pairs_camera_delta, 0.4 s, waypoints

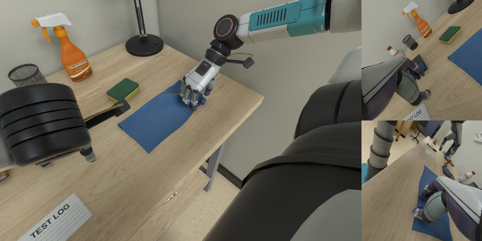R 56 -55 612, -4 65 76, -77 46 -44, 25, tips 16 28 122, 21 68 123, 4 68 123, -12 68 119, -28 70 108. L -206 60 408, 0 63 78, 70 55 -45, 40, tips 15 -20 122, 21 -75 123, 4 -75 123, -13 -76 120, -28 -77 107. Camera 457, 0 -63 -78

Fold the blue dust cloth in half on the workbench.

R: position x=+1 y=+1 z=+1 rotation rx=-0.1 ry=-0.1 rz=+0.1 grip=+5 thumb thumb_x=-1 thumb_y=-4 thumb_z=+0 index index_x=+0 index_y=+2 index_z=+0 middle middle_x=+0 middle_y=+2 middle_z=+0 ring ring_x=+0 ring_y=+3 ring_z=+0 little little_x=+0 little_y=+2 little_z=+0 | L: position x=+0 y=+0 z=+0 rotation rx=-0.3 ry=+0.5 rz=-0.4 grip=+1 thumb thumb_x=+0 thumb_y=-1 thumb_z=+0 index index_x=+0 index_y=-1 index_z=+0 middle middle_x=+0 middle_y=+1 middle_z=+0 ring ring_x=+0 ring_y=+0 ring_z=+0 little little_x=+0 little_y=+1 little_z=+0
